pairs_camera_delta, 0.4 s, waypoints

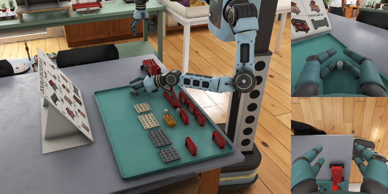R -22 -387 1760, 3 85 52, 95 -18 24, 80, tips 19 -48 131, 19 48 131, -19 48 131, -19 -48 131. L -64 -47 1440, -86 18 47, 33 -51 80, 14, tips 19 16 131, 19 -14 131, -19 -16 131, -19 17 131. Base. Camera 1510, -3 -85 -52

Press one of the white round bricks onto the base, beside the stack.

R: rotation rx=+0.1 ry=+0.0 rz=+0.0 grip=+1 index index_x=+0 index_y=+1 index_z=+0 middle middle_x=+0 middle_y=+0 middle_z=+0 ring ring_x=+0 ring_y=-1 ring_z=+0 | L: position x=+0 y=+0 z=+0 grip=+20 thumb thumb_x=+0 thumb_y=+9 thumb_z=+0 index index_x=+0 index_y=-10 index_z=+0 middle middle_x=+0 middle_y=-10 middle_z=+1 ring ring_x=+0 ring_y=+8 ring_z=+1 | base forward=+0 left=+0 turn_left=+0.0
